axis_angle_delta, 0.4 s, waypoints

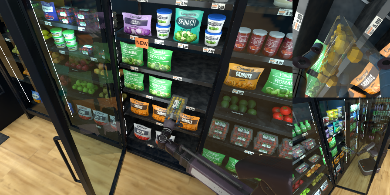R 682 55 57, 72 -69 8, 5 -5 -100, 68, tips 0 -45 156, 31 26 152, -31 25 152. Camera -148 575 999, 72 -27 -63, -36 -93 -1

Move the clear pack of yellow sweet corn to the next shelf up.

position: 0.0 0.1 11.0; rotation: -0.71 -0.70 -0.01 1.0; gripper: 5.3; thumb: 0.0 2.9 -0.4; index: -0.9 -1.7 -0.3; middle: 1.1 -2.0 -0.4
